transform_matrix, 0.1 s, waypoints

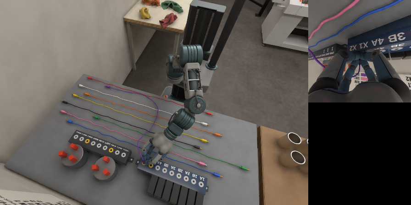R 776 29 70, 66 -34 -67, 74 41 53, 6, tips 0 -11 156, 11 0 157, 0 14 158, -14 0 158. Base. Camera 929 117 806, -52 -22 -83, -42 91 2
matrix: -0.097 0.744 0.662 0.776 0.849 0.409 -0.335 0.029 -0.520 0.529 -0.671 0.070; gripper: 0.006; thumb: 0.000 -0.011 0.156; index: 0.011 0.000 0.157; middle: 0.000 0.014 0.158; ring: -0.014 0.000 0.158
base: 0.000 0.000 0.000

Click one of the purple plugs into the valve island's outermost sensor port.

matrix: -0.201 0.837 0.509 0.772 0.891 0.373 -0.260 0.030 -0.408 0.401 -0.821 0.062; gripper: 0.000; thumb: 0.000 -0.013 0.158; index: 0.013 0.000 0.158; middle: 0.000 -0.019 0.135; ring: 0.020 0.000 0.134
